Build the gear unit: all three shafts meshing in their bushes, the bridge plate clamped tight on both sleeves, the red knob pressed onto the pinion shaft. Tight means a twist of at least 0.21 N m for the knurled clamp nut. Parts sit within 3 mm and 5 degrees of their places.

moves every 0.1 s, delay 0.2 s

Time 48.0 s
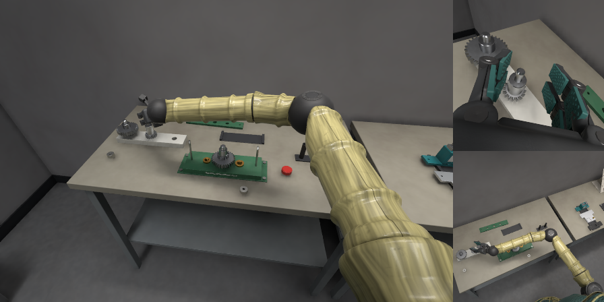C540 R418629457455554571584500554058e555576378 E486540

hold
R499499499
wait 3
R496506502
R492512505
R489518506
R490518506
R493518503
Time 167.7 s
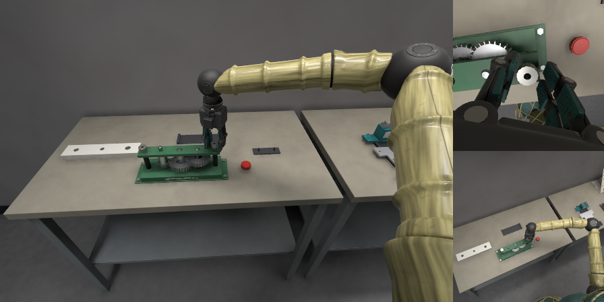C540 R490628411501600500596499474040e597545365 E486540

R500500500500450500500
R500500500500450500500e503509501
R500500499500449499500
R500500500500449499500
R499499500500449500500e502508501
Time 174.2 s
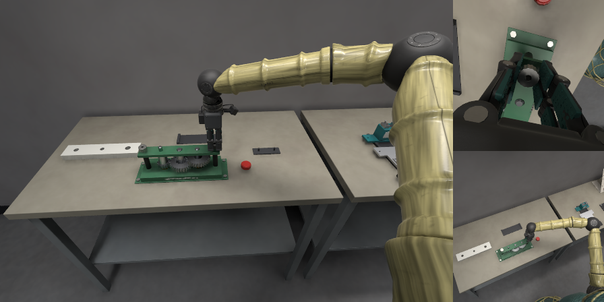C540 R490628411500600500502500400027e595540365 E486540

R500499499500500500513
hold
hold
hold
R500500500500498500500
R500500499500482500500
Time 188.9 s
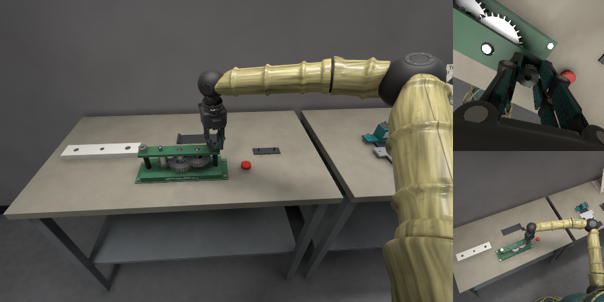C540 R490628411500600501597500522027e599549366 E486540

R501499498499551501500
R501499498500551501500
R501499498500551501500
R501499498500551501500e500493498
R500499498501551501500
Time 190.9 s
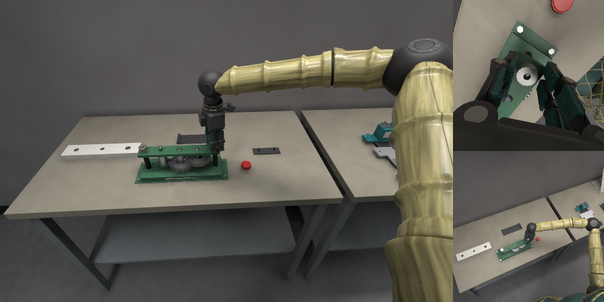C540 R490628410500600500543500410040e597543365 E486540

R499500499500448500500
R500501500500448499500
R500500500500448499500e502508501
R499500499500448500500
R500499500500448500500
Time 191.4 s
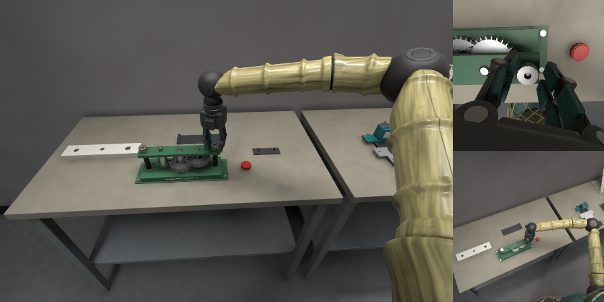C540 R490629410500600500599500485040e598547366 E486540

R500499500500448499500e502508501
R500500500500448499500
R499501500500449500500
R500500499500449500500
R500499499500448499500e501506501
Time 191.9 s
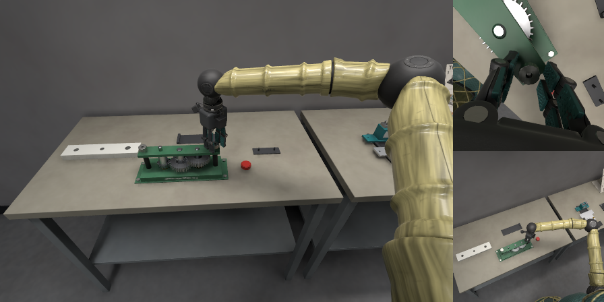C540 R490628411500600500568500573040e599552366 E486540

R499499500500448499500
R499500500500448499500
R499500499499448500500e501508501
R499500499499448500500
R500500500500448499500
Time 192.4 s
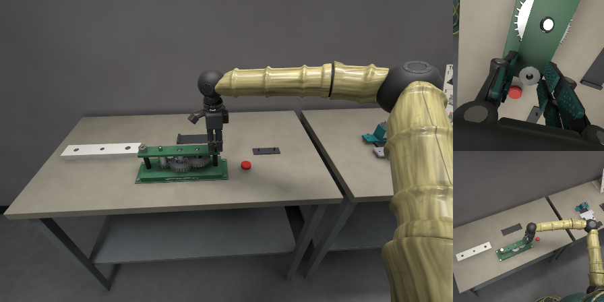C540 R490628411500600500478500598040e600554367 E486540

R500500500500448499500
R499500499500449500500e501507501
R499500500500449500500
R500500500500448500500
R500499500500448499500e502505500
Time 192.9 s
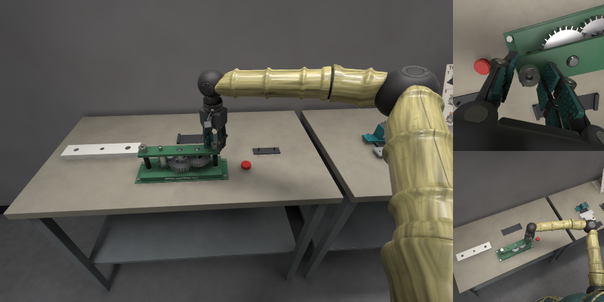C540 R490628411500600500407500537040e600558367 E486540

R499499499500448499500
R499500499500448500500
R500500500500448500500
R500500500500455500500e502505500
R500500500500474499500
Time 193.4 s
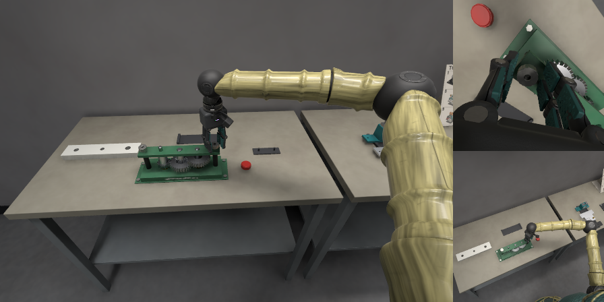C540 R490628410500600500417500444040e601560368 E486540

hold
hold
hold
hold
R499500500500500500460
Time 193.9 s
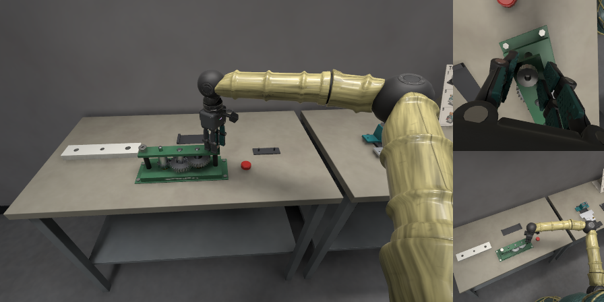C540 R490628411501600500447500415040e601561368 E486540

hold
hold
R500499498
R500499498500501500500
R500499498500515500500
R500499498500535501500
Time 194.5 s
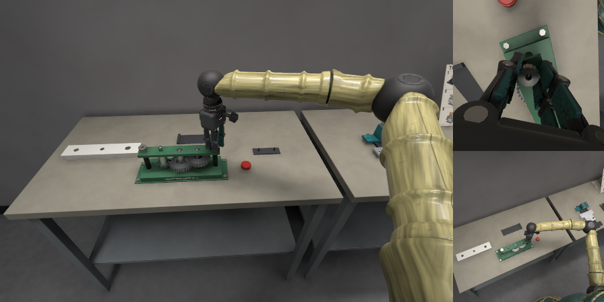C540 R490628411500600500447500415027e600561368 E486540

R500499498500547501500e502499499
R500499499500551500500
R500499499500551500500
R500499499500551501500
R500499499500551501500e501497499
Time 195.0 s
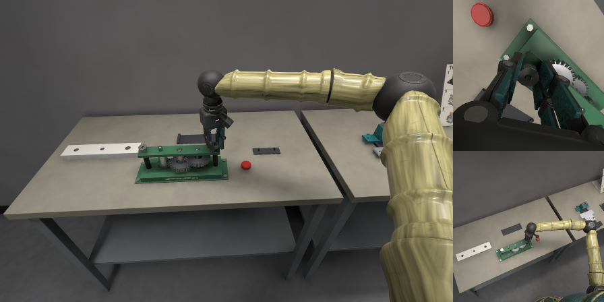C540 R490628411500600500408500462027e600560367 E486540

R500499499500551501500
R500499499500551501500
R501499499500551501500e501496499
R501499499501551501500
R501499498501551501500
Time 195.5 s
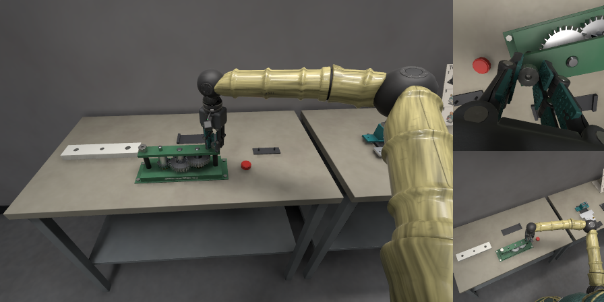C540 R490628411500600500415501553027e600557367 E486540

R501499498501551500500e501496499
R501499498500550500500
R501499498500550500500
R501499498500551500500
R501499498500551500500e499494499
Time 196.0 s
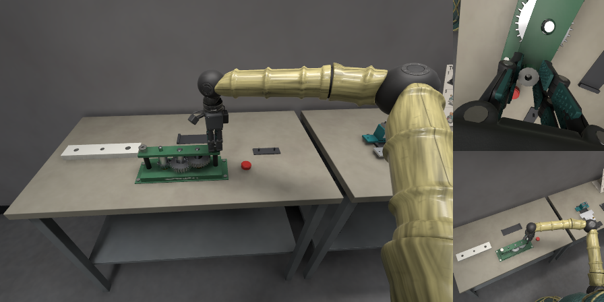C540 R490629411500600500493500600027e600555367 E486540

R501499498500551500500
R501499498500551500500
R501499498500551500500e499494499
R501498498500551500500
R501498498500551500500
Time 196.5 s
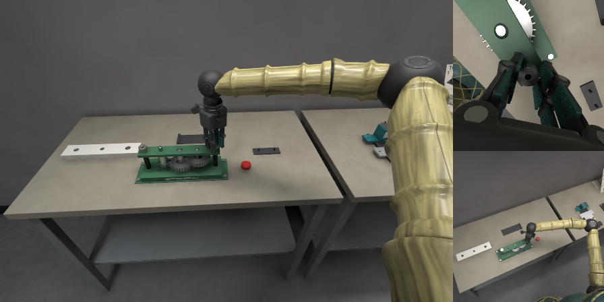C540 R490629411500600500576500564027e599551366 E486540

R501498498500551500500e499494499
R501498498500550500500
R501498498500546501500
R501498498500541501500
R501498498500534500500
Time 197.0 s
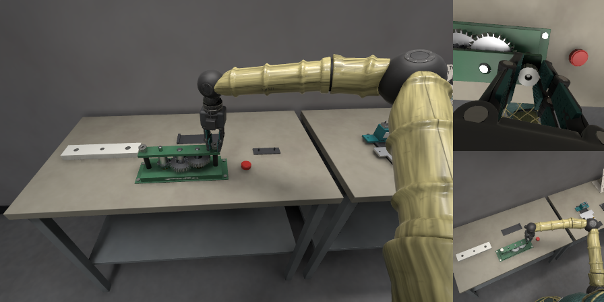C540 R490629411501600500597500476027e598548366 E486540

R501498498500528500500
R501498498500522500500
R501498498500518500500e500500500
R501498499500512500500
hold
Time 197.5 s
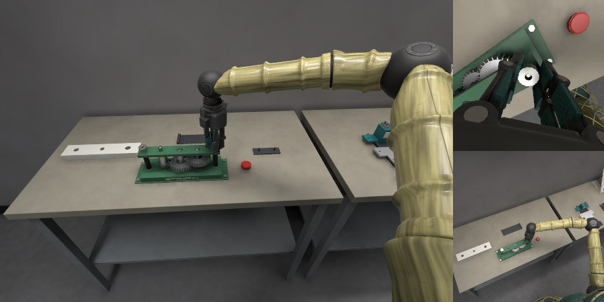C540 R490629411500600500569500428027e597544365 E486540

hold
R501498498500503500517
hold
hold
hold
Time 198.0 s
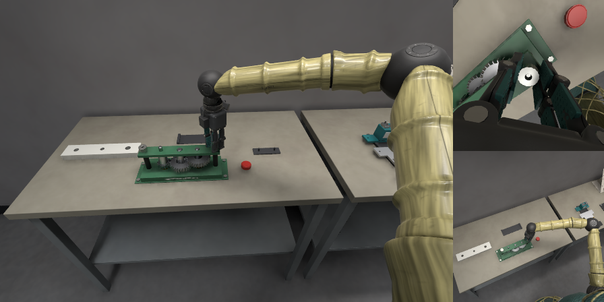C540 R490629411500600500562500422027e597545365 E486540

hold
hold
R500500500
hold
hold
R501490500501499500523
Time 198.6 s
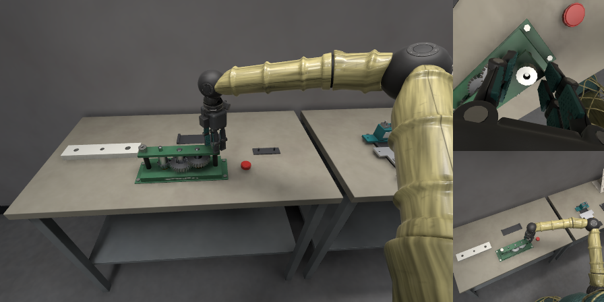C540 R490628411500600500561500420044e597545365 E486540

R504481500502497499500
R511480499506493497500
R517485499510489496500
R521490499512486495500
R523492500512486495500
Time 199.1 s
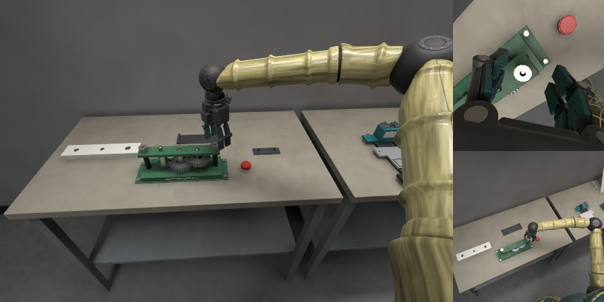C540 R494622411502600507566503425067e600541364 E486540

R523494499512486495500
R522496499512486495500
R521499499512486495500
R520503500512487495500e522505489
R518507500512487495500
